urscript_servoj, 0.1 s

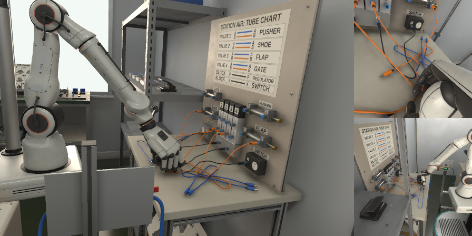R joints 20 0 140 -47 14 76, 494 -156 861, 11 21 -97, 58 -81 -11, 10, tips 25 44 155, 25 89 157, 9 62 106, -14 57 94, -31 55 84. Torso joints 469. Base. Camera 73 -988 1311, 46 85 -24, 88 -46 8
servoj([0.3523, -0.0071, 2.4441, -0.8290, 0.2495, 1.3327])
rq_move(237)
set_thumb([0.025, 0.044, 0.155])
set_index([0.025, 0.089, 0.157])
set_middle([0.009, 0.062, 0.106])
set_ring([-0.014, 0.057, 0.094])
set_little([-0.031, 0.055, 0.084])
set_torso([0.469])
set_base([0.000, 0.000, 0.0000])

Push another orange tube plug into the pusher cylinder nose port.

servoj([0.3560, -0.0042, 2.4472, -0.8219, 0.2551, 1.3321])
rq_move(234)
set_index([0.023, 0.090, 0.158])
set_middle([0.009, 0.062, 0.105])
set_little([-0.030, 0.055, 0.084])
